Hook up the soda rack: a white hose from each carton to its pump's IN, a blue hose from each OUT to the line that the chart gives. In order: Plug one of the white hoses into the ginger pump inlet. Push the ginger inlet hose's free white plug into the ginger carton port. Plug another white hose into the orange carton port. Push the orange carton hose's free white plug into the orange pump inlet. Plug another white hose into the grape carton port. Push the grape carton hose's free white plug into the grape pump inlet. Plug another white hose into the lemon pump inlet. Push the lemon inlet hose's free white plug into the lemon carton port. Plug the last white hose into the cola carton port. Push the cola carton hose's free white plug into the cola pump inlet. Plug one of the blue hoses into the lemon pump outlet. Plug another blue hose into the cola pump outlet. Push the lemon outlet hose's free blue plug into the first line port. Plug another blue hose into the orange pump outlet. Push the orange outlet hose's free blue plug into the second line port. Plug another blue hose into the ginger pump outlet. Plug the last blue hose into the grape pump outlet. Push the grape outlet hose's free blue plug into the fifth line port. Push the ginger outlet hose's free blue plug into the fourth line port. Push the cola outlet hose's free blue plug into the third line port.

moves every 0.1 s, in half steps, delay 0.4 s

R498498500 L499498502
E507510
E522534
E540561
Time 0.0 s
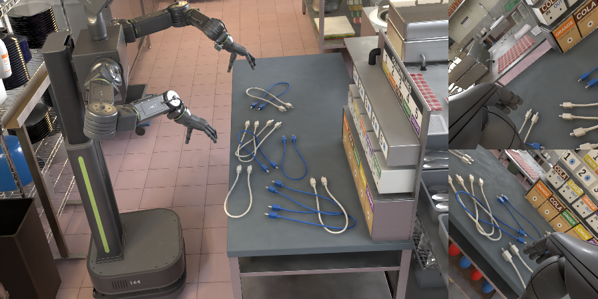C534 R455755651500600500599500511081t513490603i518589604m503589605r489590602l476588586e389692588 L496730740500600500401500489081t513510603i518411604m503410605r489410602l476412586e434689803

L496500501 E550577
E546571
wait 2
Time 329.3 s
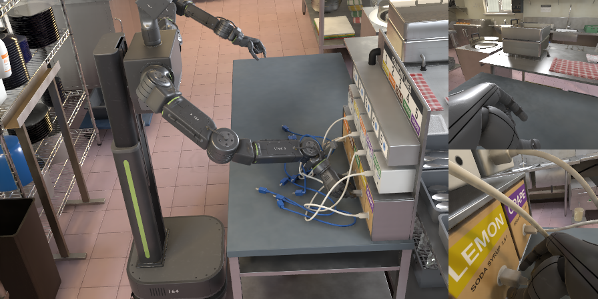C534 R581781595576565504496510401014t513521604i512560605m505536562r491534555l482533550e477734606 L518739785540576450422500437017t513481604i513440605m505463562r492466556l482467550e419681826

R459486543541496505500
R450488540539494506500e463492462
R442488537537492504500
R427482533530488502500
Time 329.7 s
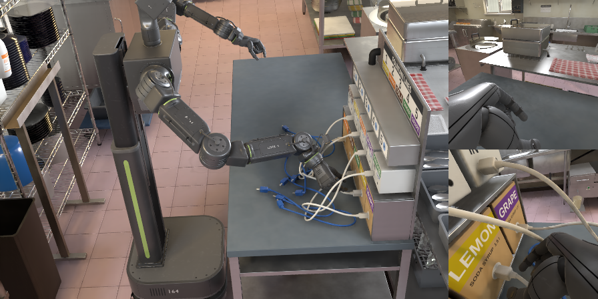C534 R575776599575564514497524403014t513521604i512559605m505536562r491534555l482533550e471734598 L518739785541576450422500437017t513481604i513440605m505463562r492466556l482467550e419681826

R413480528527484503500
R402476524522480501500
R398474522516476502500
R402472520510472501500e422448439
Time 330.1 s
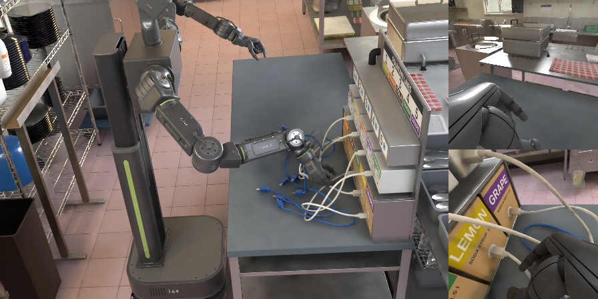C534 R567774606573562529499543410014t513521604i512559605m505536562r491534555l482533550e465733592 L518739785540576450422500437017t513481604i513440605m505463562r492466556l482467550e419681826

R407472517502470500500
R415472516496466498500
R423474515490464497500t500499500
R429472516487460495500
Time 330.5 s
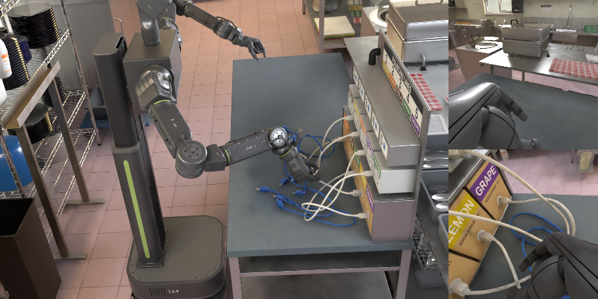C534 R552770610569558543507553416014t513521604i512559605m505536562r491534555l482533550e453729582 L518739785541576450422500437017t513481604i513440605m505463562r492466556l482467550e419681826

R435470514485460496500
R439468513483460494500
R441468513483460494500
R445468512483462492500
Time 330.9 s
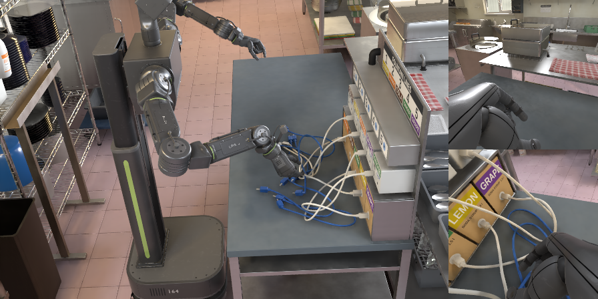C534 R538765613561559553525549417015t513520604i512559605m505536562r491534555l482533550e440718573 L518739785540576450422500437017t513481604i513440605m505463562r492466556l482467550e419681826

R449466512483462490500
R457468513482464488500
R463470514482464486500
R472472515484464484500
